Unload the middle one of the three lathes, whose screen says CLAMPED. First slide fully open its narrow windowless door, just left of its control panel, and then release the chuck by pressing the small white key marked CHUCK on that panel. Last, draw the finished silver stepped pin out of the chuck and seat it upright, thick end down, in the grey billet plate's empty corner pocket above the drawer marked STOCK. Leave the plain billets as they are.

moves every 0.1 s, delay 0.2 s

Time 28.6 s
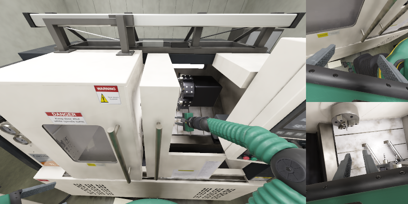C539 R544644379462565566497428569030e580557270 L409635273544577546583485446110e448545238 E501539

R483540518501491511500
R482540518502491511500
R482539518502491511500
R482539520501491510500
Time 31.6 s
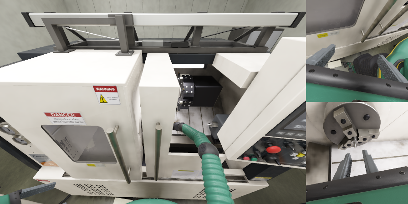C539 R510696414426545551501426567030e571628311 L409635273544577546583485446110e448545236 E501539

R490498498
R495499499
R499499499
hold
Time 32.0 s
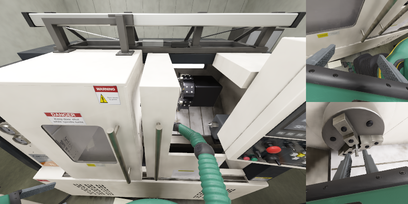C539 R504697415426544551501426567030e567628312 L409635273544577546583485446110e448545236 E501539

R501498499500500500470
hold
R501498498
hold
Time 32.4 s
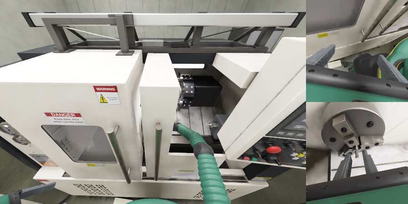C539 R503697415426545551501426567021e567629312 L409635273544577546583485446110e448545236 E501539

hold
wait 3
R501498497
hold
R501498497
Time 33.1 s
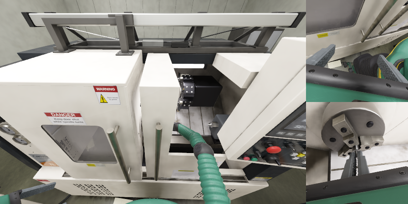C539 R503697415426545551501426567007e567629312 L409635273544577546583485446110e448545236 E501539

hold
hold
R508497497
R516497497
R523497497
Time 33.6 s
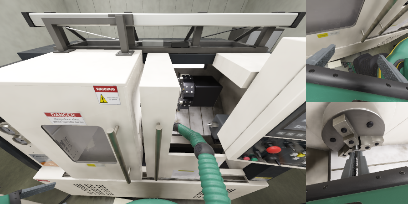C539 R504697414426544551502426567007e567628312 L409635273544577546583485446110e448545236 E501539

R527496496501500499500
R531489489503499497500
R532480480505497494500
R533472471507496491500
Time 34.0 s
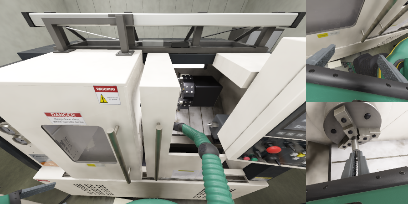C539 R513696413427545551501425566007e572627311 L409635273544577546583485446110e448545236 E501539

R532467465508495488500
R530466464509493487500
R527467465509492486500
R522471470510490486500
